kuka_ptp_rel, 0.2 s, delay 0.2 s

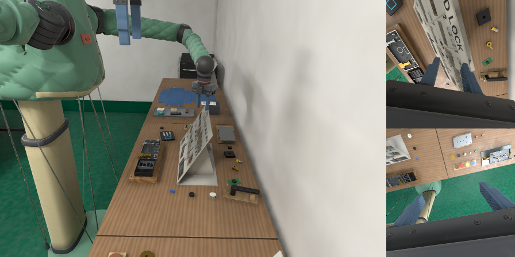R joints 51 102 -29 123 -71 104 -152, 470 -588 689, 0 0 -100, 0 -100 0, 110. L joints 82 33 -99 111 -101 80 -43, 667 23 305, -1 1 -100, 84 -54 -1, 42. Torso joints 933. Base. Camera 604 -1183 745, 1 91 -42, 100 0 3

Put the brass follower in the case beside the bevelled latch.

R: PTP_REL {A1 0.02, A2 0.03, A3 0.01, A4 0.06, A5 0.02, A6 -0.01, A7 0.04}
L: PTP_REL {A1 -1.61, A2 -3.72, A3 0.53, A4 -7.81, A5 -0.25, A6 -0.46, A7 4.14}
